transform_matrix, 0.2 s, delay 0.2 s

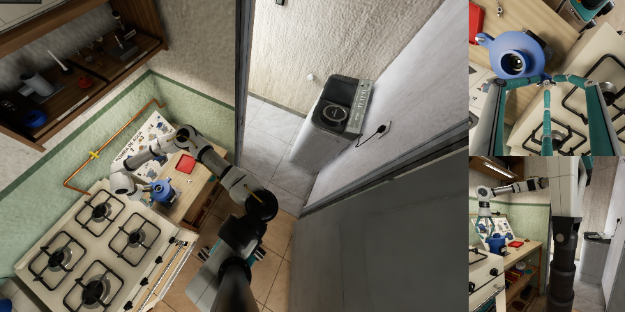R 550 57 964, 0 0 -100, -22 97 0, 32, tips 0 -22 199, 19 11 199, -19 12 199. Base. Camera 18 -54 1988, 28 -36 -89, -78 -62 0
matrix: -0.975 -0.224 0.004 0.550 -0.224 0.975 0.003 0.057 -0.004 0.002 -1.000 0.964; gripper: 0.032; thumb: 0.000 -0.022 0.199; index: 0.019 0.011 0.199; middle: -0.019 0.012 0.199
base: 0.000 0.000 0.000

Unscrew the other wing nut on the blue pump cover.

matrix: -0.975 -0.224 0.004 0.551 -0.224 0.975 0.003 0.057 -0.004 0.002 -1.000 0.964; gripper: 0.021; thumb: 0.000 -0.017 0.199; index: 0.014 0.008 0.199; middle: -0.014 0.008 0.199
